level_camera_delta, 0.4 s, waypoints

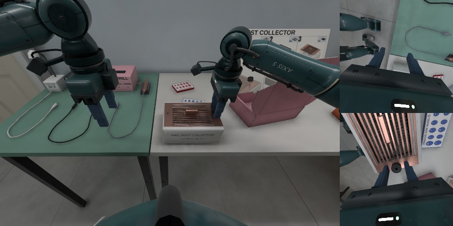R 156 302 353, 0 100 1, 3 -1 100, 41. L -161 238 265, 0 100 0, -1 0 100, 60. Base. Head 0 42. Camera 399, 0 67 74, 100 0 0

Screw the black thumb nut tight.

R501500500500497500496 L500500500500500500500 B500500500 E500500
